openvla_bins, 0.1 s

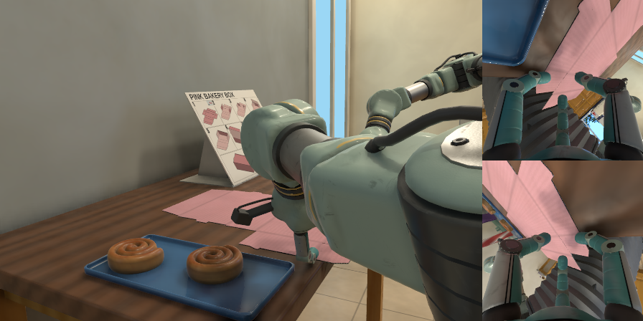R 289 53 894, -36 83 -42, 93 35 -10, 45, tips 0 -30 146, 27 16 147, -26 15 147. L 119 115 599, 31 59 75, -63 -46 62, 44, tips 0 31 147, 26 -15 147, -26 -15 147. Base. Camera 1067, -4 -98 -18

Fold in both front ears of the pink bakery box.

132 137 128 124 127 131 81 128 128 128 128 128 128 128 128 128 130 136 127 133 128 126 80 128 128 128 128 128 128 128 128 128 128 128 128
